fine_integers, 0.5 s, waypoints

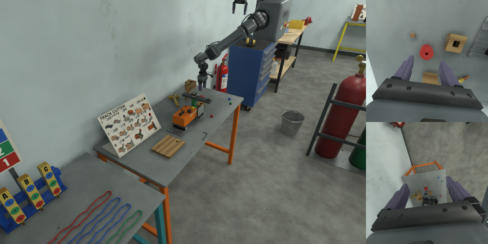R 340 -218 696, 0 0 -100, -100 0 0, 94. L 437 230 130, -1 0 -100, 1 100 0, 65. Base. Camera -467 1916 1079, 45 -68 -57, -84 -55 -1
34043,-21829,69566,-22190,22227,-39,9400,43665,22975,13048,-209,-31355,11,6495,0,0,0

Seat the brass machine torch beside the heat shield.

34053,-21832,69585,-22184,22222,-31,9400,43810,22915,3065,87,-31450,74,6495,23,-6,0
